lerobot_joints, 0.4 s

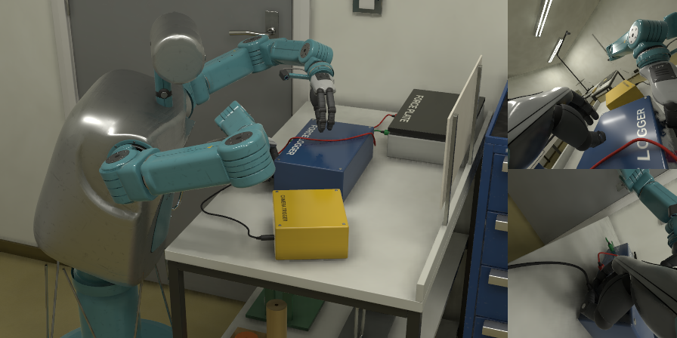R joints 133 24 -93 135 68 -63 40, 439 20 20, 34 -9 -94, 25 97 0, 0, tips 20 36 105, 19 56 107, 7 45 63. L joints 125 56 -84 109 131 -41 -26, 552 80 142, 8 -50 -86, -28 82 -50, 24, tips 15 -27 124, 21 -66 125, 4 -66 125. Torso joints 70. Base. Camera 635 -1797 929, -12 89 -43, 99 13 -2
{"right_j1.pos": 133.0, "right_j2.pos": 24.1, "right_j3.pos": -92.6, "right_j4.pos": 135.0, "right_j5.pos": 68.0, "right_j6.pos": -62.7, "right_j7.pos": 39.7, "right_grip.pos": 0, "right_thumb_x.pos": 19.6, "right_thumb_y.pos": 35.6, "right_thumb_z.pos": 105.1, "right_index_x.pos": 18.9, "right_index_y.pos": 56.1, "right_index_z.pos": 106.7, "right_middle_x.pos": 6.8, "right_middle_y.pos": 44.9, "right_middle_z.pos": 62.8, "left_j1.pos": 125.0, "left_j2.pos": 55.5, "left_j3.pos": -84.0, "left_j4.pos": 109.1, "left_j5.pos": 131.2, "left_j6.pos": -40.6, "left_j7.pos": -26.5, "left_grip.pos": 25, "left_thumb_x.pos": 15.1, "left_thumb_y.pos": -27.3, "left_thumb_z.pos": 124.3, "left_index_x.pos": 21.3, "left_index_y.pos": -66.5, "left_index_z.pos": 125.3, "left_middle_x.pos": 4.3, "left_middle_y.pos": -66.1, "left_middle_z.pos": 125.3, "t1.pos": 70.4, "forward.pos": 0.0, "left.pos": 0.0, "turn_left.pos": 0.0}

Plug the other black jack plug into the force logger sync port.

{"right_j1.pos": 132.6, "right_j2.pos": 24.7, "right_j3.pos": -93.0, "right_j4.pos": 134.1, "right_j5.pos": 67.9, "right_j6.pos": -62.3, "right_j7.pos": 38.6, "right_grip.pos": 0, "right_thumb_x.pos": 19.0, "right_thumb_y.pos": 47.1, "right_thumb_z.pos": 99.3, "right_index_x.pos": 20.6, "right_index_y.pos": 45.2, "right_index_z.pos": 101.1, "right_middle_x.pos": 6.8, "right_middle_y.pos": 44.9, "right_middle_z.pos": 62.7, "left_j1.pos": 124.9, "left_j2.pos": 55.4, "left_j3.pos": -84.0, "left_j4.pos": 108.9, "left_j5.pos": 131.3, "left_j6.pos": -40.7, "left_j7.pos": -26.6, "left_grip.pos": 25, "left_thumb_x.pos": 14.9, "left_thumb_y.pos": -27.1, "left_thumb_z.pos": 124.3, "left_index_x.pos": 21.3, "left_index_y.pos": -66.7, "left_index_z.pos": 125.4, "left_middle_x.pos": 4.4, "left_middle_y.pos": -66.4, "left_middle_z.pos": 125.0, "t1.pos": 70.2, "forward.pos": 0.0, "left.pos": 0.0, "turn_left.pos": 0.0}
